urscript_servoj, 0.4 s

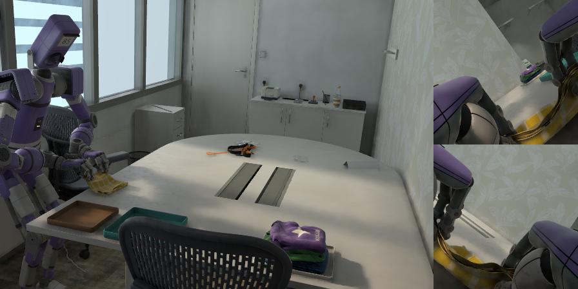R joints 42 44 -89 123 -61 -70 97, 355 -48 58, 61 15 -78, 76 19 63, 0, tips 16 40 123, 21 55 125, 4 55 125, -13 50 122. L joints 24 45 -67 123 -65 -56 92, 357 67 58, 61 -16 -78, -75 19 -63, 0, tips 15 -36 126, 22 -50 125, 3 -52 127, -13 -47 122. Torso joints 436. Base. Camera 1461 -1782 782, -26 93 -26, 96 28 6
servoj([0.7356, 0.7696, -1.5607, 2.1399, -1.0677, -1.2234, 1.6855]) # right
rq_move(254) # right
set_thumb([0.016, 0.040, 0.123]) # right
set_index([0.021, 0.055, 0.125]) # right
set_middle([0.004, 0.055, 0.125]) # right
set_ring([-0.013, 0.050, 0.122]) # right
servoj([0.4113, 0.7846, -1.1733, 2.1513, -1.1357, -0.9709, 1.6096]) # left
rq_move(255) # left
set_thumb([0.015, -0.036, 0.126]) # left
set_index([0.022, -0.050, 0.125]) # left
set_middle([0.003, -0.052, 0.127]) # left
set_ring([-0.013, -0.047, 0.122]) # left
set_torso([0.436])
set_base([0.000, 0.000, 0.0000])

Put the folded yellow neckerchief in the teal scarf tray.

servoj([0.7423, 0.7729, -1.5533, 2.1579, -1.0409, -1.2230, 1.6639]) # right
rq_move(255) # right
set_thumb([0.016, 0.051, 0.119]) # right
set_index([0.020, 0.047, 0.122]) # right
set_middle([0.004, 0.052, 0.124]) # right
set_ring([-0.013, 0.050, 0.121]) # right
servoj([0.4188, 0.7898, -1.1673, 2.1756, -1.0912, -0.9742, 1.5723]) # left
set_thumb([0.017, -0.058, 0.118]) # left
set_index([0.020, -0.041, 0.122]) # left
set_middle([0.004, -0.045, 0.123]) # left
set_ring([-0.013, -0.048, 0.122]) # left
